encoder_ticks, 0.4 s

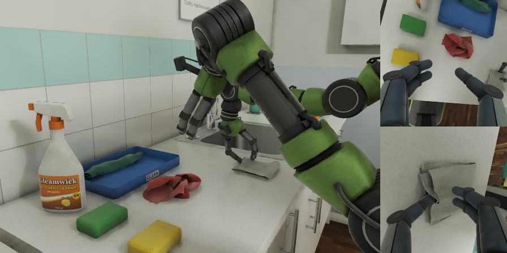R joints 5 42 54 2 -86 169, 648 -286 33, -51 -6 -86, -85 -8 51, 30, tips 0 -24 145, 12 23 147, -12 23 147. L joints -1 19 119 45 -97 115, 610 116 232, 45 -12 -88, 13 -97 20, 40, tips 0 29 146, 12 -28 146, -12 -28 147. Torso joints 694. Base. Camera 277 647 381, 53 -82 -24, -84 -54 1
2110,2520,2657,2065,1070,3968,30,0,-24,145,12,23,147,-12,23,147,2034,2269,3403,2564,948,3355,40,0,29,146,12,-28,146,-12,-28,147,694,0,0,2048

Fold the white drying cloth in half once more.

2124,2426,2852,2107,1136,3956,47,0,-32,146,12,32,147,-12,32,146,2034,2269,3404,2564,948,3355,40,0,29,146,12,-28,146,-12,-28,147,694,0,0,2048
